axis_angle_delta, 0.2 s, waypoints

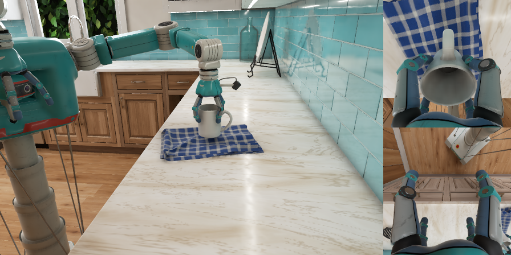R 419 1 233, 0 0 -100, 0 100 0, 126, tips 0 -73 123, 72 0 123, 0 72 123, -72 0 123. L 449 534 98, -1 0 -100, 100 -1 -1, 72, tips 0 44 123, 42 0 123, 0 -40 123, -42 0 123. Camera 1141 -23 401, -77 53 -36, 58 81 -3

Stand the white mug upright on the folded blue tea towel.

right position: 0.0 0.0 0.0; rotation: 0.30 -0.95 -0.02 0.1
left position: 0.0 0.0 -1.0; gripper: 5.7; thumb: 0.0 -1.2 -0.2; index: -2.6 -0.2 -0.7; middle: 0.0 2.5 -0.7; ring: 2.6 -0.2 -0.7
